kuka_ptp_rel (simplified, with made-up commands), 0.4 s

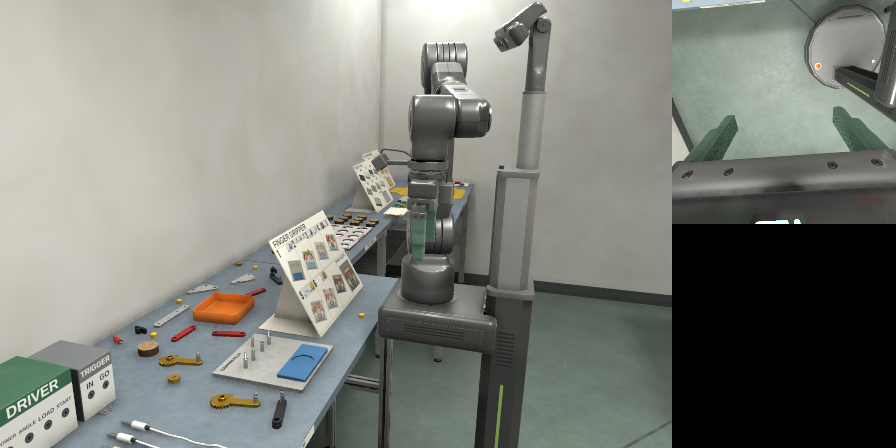R joints -105 19 79 0 81 105, 7 447 388, 0 0 -100, 0 -100 0, 110. Torso joints 534. Base. Camera -126 1334 644, 31 -92 -24, -95 -32 0

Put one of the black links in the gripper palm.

PTP_REL {A1 2.80, A2 -0.30, A3 -3.38, A4 -0.06, A5 3.74, A6 -11.29}
GRIP(70.0)
